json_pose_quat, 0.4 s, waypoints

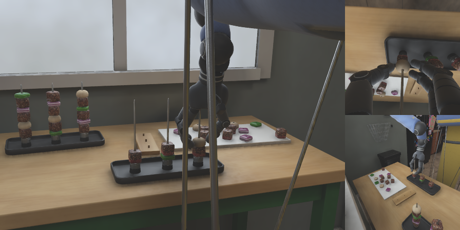R 615 -107 90, 32 -3 -95, 10 99 0, 38, tips 0 -32 177, 15 30 178, -15 28 178. Camera -246 346 414, 89 -38 -26, -39 -92 2
{"arm": {"position": [0.615, -0.107, 0.090], "rotation": [0.164, 0.052, 0.985, -0.008], "gripper": 0.038, "thumb": [0.000, -0.032, 0.177], "index": [0.015, 0.030, 0.178], "middle": [-0.015, 0.028, 0.178]}}

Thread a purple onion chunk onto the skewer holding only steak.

{"arm": {"position": [0.610, -0.106, 0.097], "gripper": 0.047, "thumb": [0.000, -0.036, 0.176], "index": [0.015, 0.033, 0.178], "middle": [-0.015, 0.034, 0.178]}}
